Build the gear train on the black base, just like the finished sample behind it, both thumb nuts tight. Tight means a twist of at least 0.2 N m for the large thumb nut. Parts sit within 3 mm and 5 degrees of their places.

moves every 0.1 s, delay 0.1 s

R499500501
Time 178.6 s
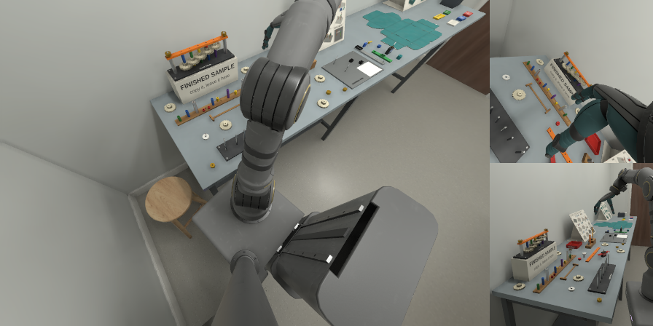C564 R526575384500600500428500569081t513490603i518589604m503590605e511544301

R499502501
R499508501e500508500
R500517500e500517500
R500526500e500525500
R500533500e500528499
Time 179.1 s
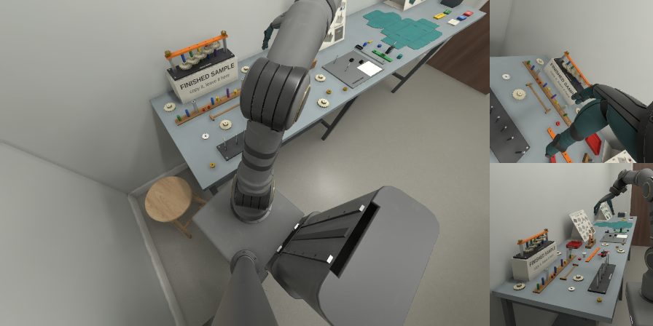C564 R526576380500600500428500569081t513490603i518589604m503590605e512545296

R499533501e500529499
R499533501e500529499
R499529501e500529500
R499529500e500529500
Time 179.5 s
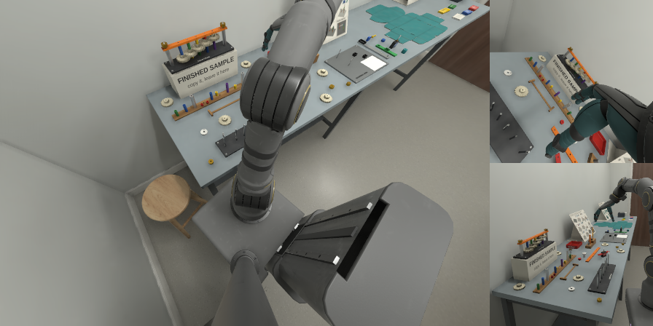C564 R526580382500600500428500570081t513490603i518589604m503590605e511548298

R499528500e500529500
R500528500e500529500
R500526501e500529501
R500520501e500527502
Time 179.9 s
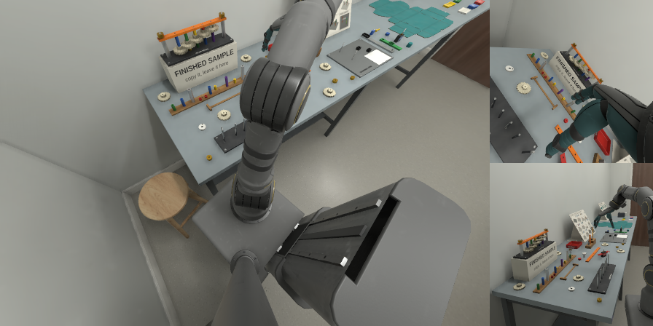C563 R524574386500600500428500569081t513490603i518589604m503590605e509543302

Re500519501
hold
hold
hold
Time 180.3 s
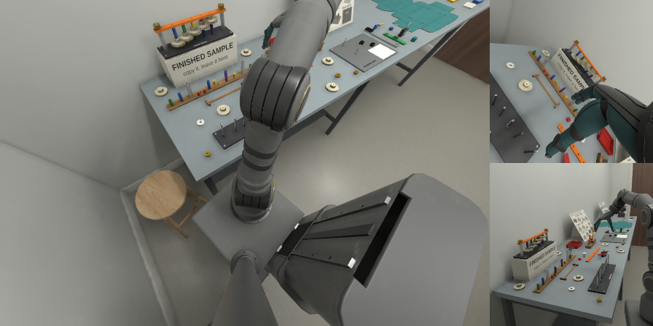C564 R527576383500600500428500570081t513490603i518589604m503590605e512545299

hold
B499499498
B492494486
B482487468
B473481452
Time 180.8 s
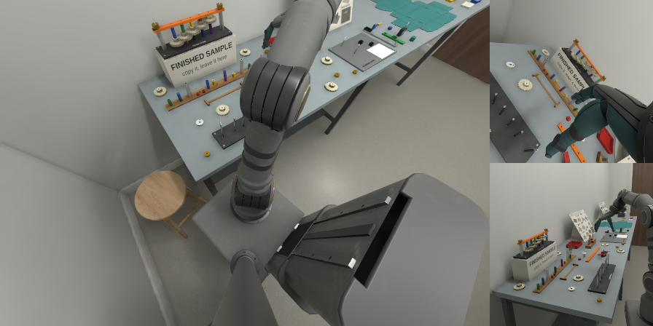C564 R531576383500600500430500571081t513490603i518589604m503590605e517545299

B468478444
B469478445
B475482456
B486490475
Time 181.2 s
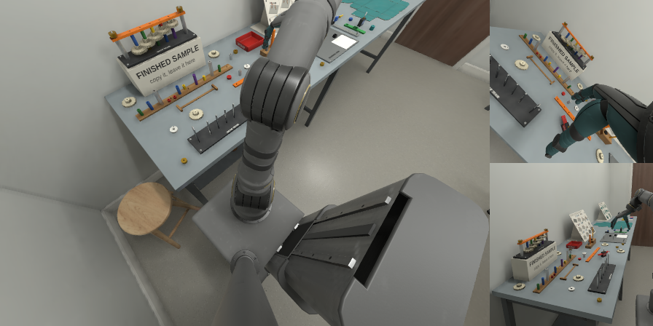C564 R532577386500600500430500571081t513490603i518589604m503590605e517546303

hold
hold
hold
hold
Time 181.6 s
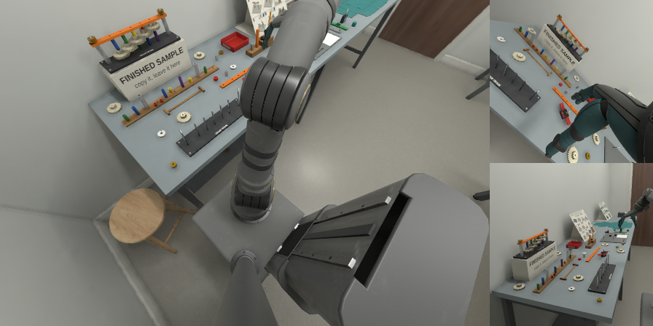C564 R524575382500600500428500569081t513490603i518589604m503590605e510544298

R500500500
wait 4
Ri501500500m501500500
Ri502500500
Rm502500500
hold
hold
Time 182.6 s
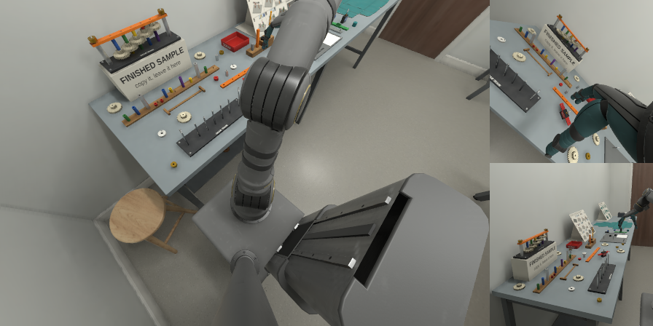C564 R524575382500600500428500569081t513490603i520589604m505590605e510544298

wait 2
R490491500t500503501i500494501m500497500
R479484498t500508501i500488501m500491500
R460489496t500511501i500486501m500488500
R444501494t500512500i500488500m500488500
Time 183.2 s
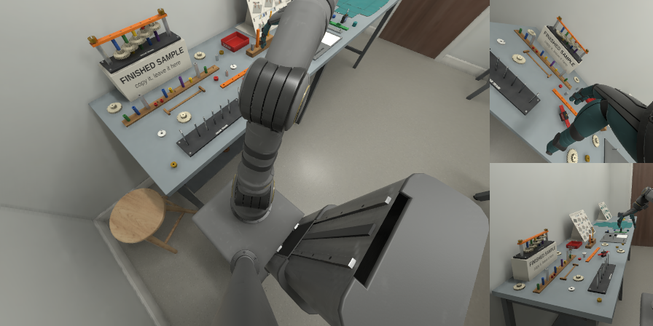C564 R521572382500600500428500569075t513495605i520580606m505584605e510543298

R432514493t500511500i500489500m500488500
R427520493t500511500i500489500m500488500
R425522492t500513500i500489500m500488500
R425523492t500512500i500490500m500488500
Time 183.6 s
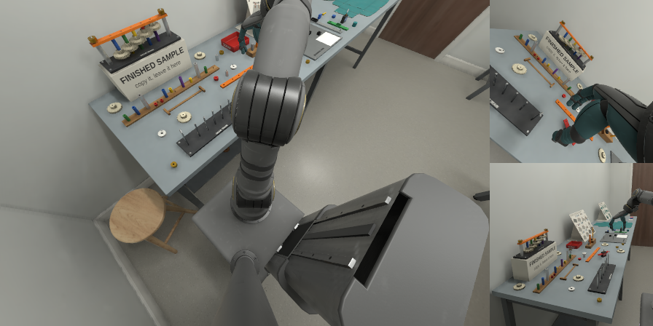C564 R499576379500600500428500569043t513510605i520565606m505567605e506541288

R425523492t500511500i500494500m500495500
R425523492t500503500i500496500m500495500
R424523492t500503500m500496500
R424523492t500503499i500497499m500497499
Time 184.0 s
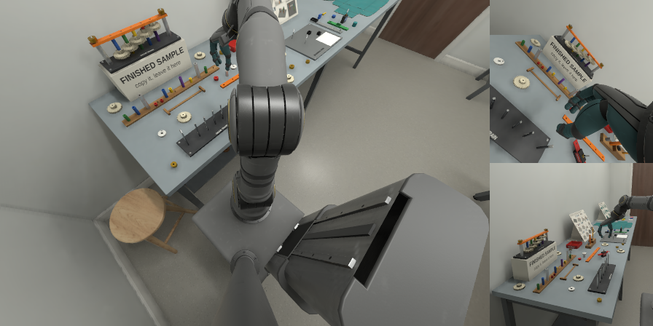C564 R476583377500600500428500569028t513518605i520558606m505560605e505541284

R425523492t501515496i499492498m500492497
R425523492t500503500i500499500m500498500
R425523492t501510498i500496499m500495499
R425523492t499494502i501505501m500503502
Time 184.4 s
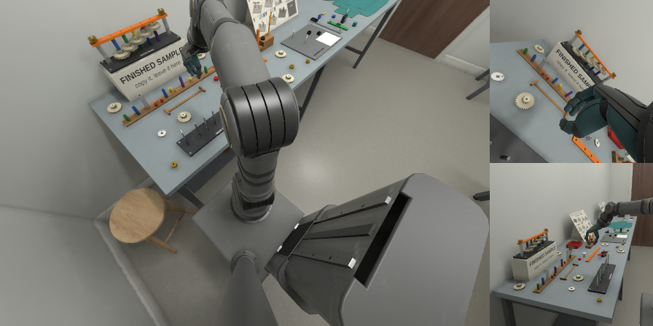C564 R453591375501600500428501569016t513526603i519554605m505555604e503541286

R424523492m500503501
R425523492
R424523492
R425523492
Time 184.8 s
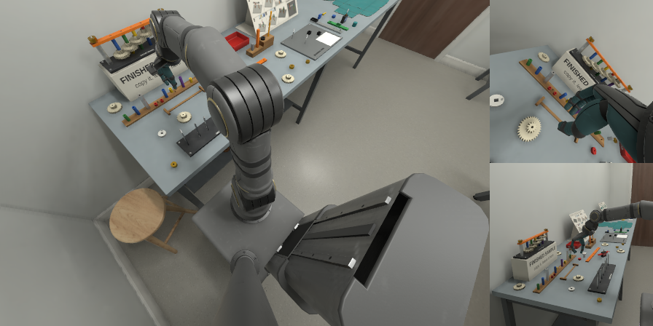C564 R433597372501600500428501569023t512522605i520558605m505558605e499542292

R424523492
R425523492
R425523492
R425524493
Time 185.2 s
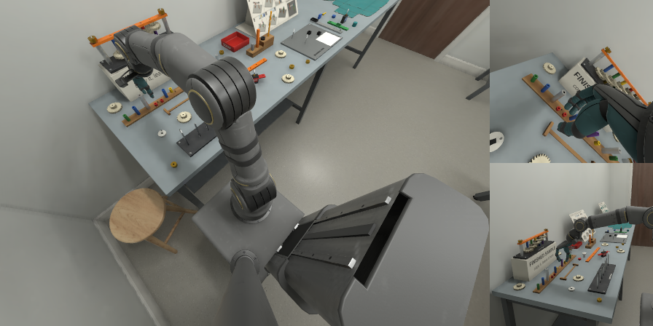C564 R410604370501600499428501569024t512521605i520558605m505558605e490546302

R425524493
R427525493
R436530494
R448535495
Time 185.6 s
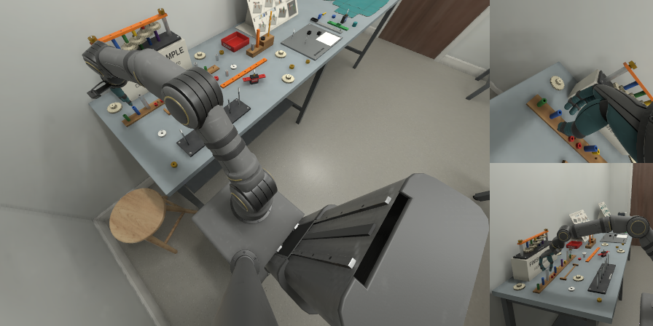C564 R384612367500600499428501569024t512521605i520558605m505558605e472558310

R467532497
R483524499
R494514500
hold
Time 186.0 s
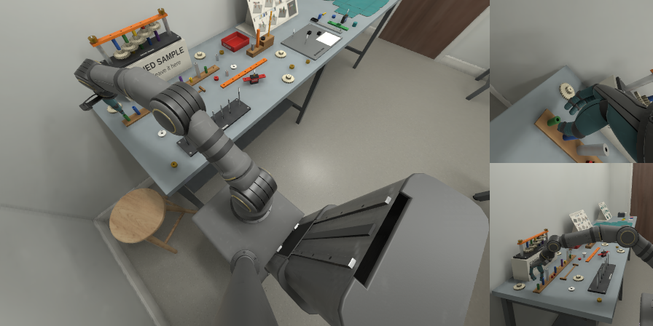C564 R376621366500600500428500569024t512521605i520558605m505558605e465565312

hold
hold
hold
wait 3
R501499501
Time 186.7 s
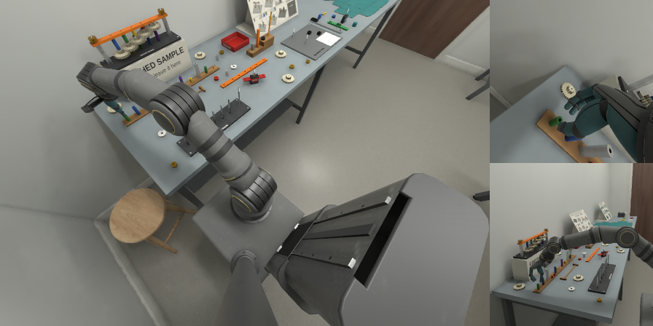C564 R376622366500600500428500569024t512521605i520558605m505558605e465565312

hold
hold
R501499501
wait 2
R501513500
R501525499
R501526499
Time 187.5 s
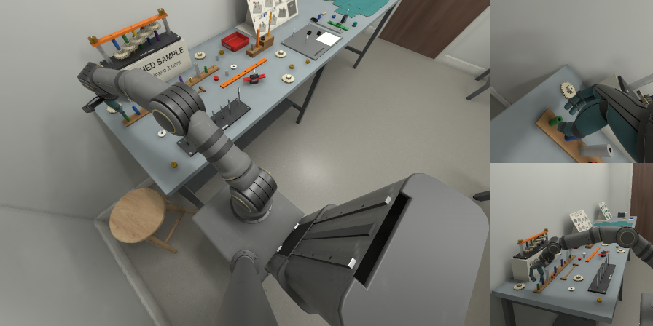C564 R376623366500600500428500569024t512521605i520558605m505558605e465565312

R501517500
hold
hold
hold
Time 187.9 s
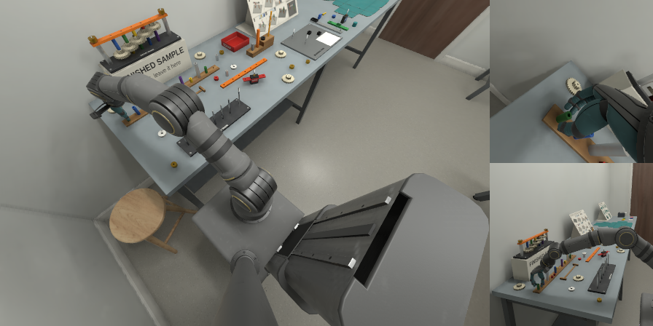C564 R376629366500600500428500569024t512521605i520558605m505558605e464565312

hold
Rt500504500i500497500m500497500
Rt500507500i500495500m500495500
Ri500495500m500495500
Rt500506500i500494500m500495500
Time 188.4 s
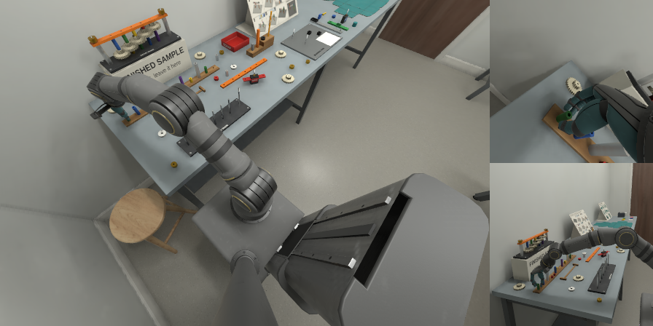C564 R376629366500600500428500569015t512527605i520554605m505554605e464566312

Rt500505500i500494500m500495500
Rt500505500i500494500m500495500
Rt500501500i500499500m500494500
Rt501504499i499498499m500499499
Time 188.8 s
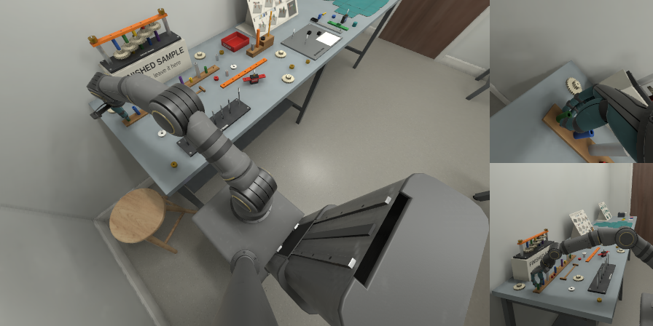C564 R376629366500600500428500569008t512529605i521550606m505549606e464565312

Rt501508497i499496498m500498498
Rt501511496i499495498m500498498
R500499500
R500494500t501508498i499494499
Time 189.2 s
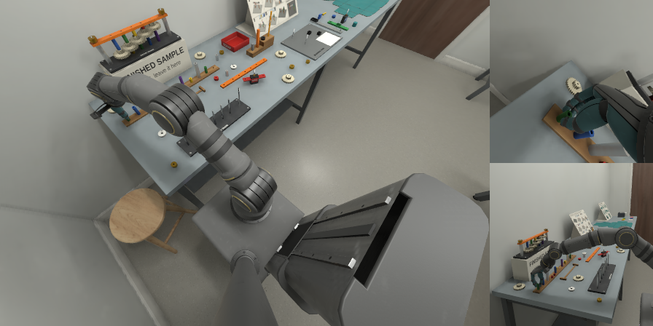C564 R376629366500600500428500569006t512531604i521550606m506549605e464566312

R502486500500499500500t502507498i498493498
R512474500500498500500
R526464499500497500500
R544465498500495500500
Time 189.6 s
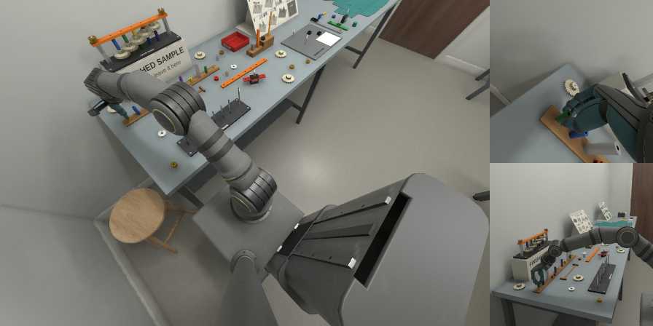C564 R379623366500600500427500568006t512531604i520550606m506548605e467562311

R559471497500495500500
R569479496500494500500t502509497
R573483495500494500500t502510497m500497499
R575484495499494499500t502511496i499492497
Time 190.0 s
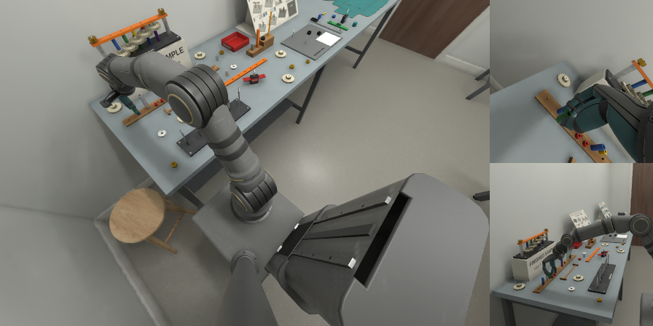C564 R398615365499600501423499564006t512531604i520550606m506548605e482550306

R575485495499494499500
R575485496499494499500
R575485496500494499500m499497498
R575485496500494499500
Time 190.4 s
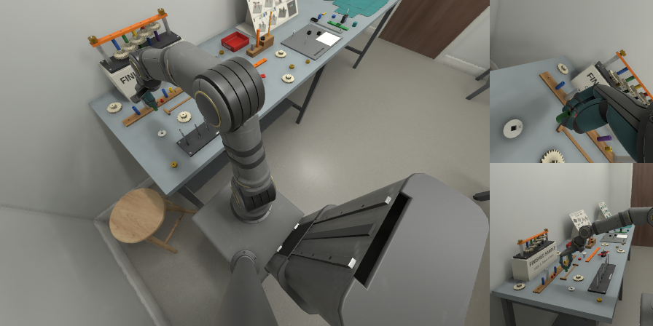C564 R420610364500600500419499559005t511532604i521550606m506548605e496543296

R575485495499494499500
R575485495499494500500
R574484495499494500500
R574484496499493500500t504510497m500498500
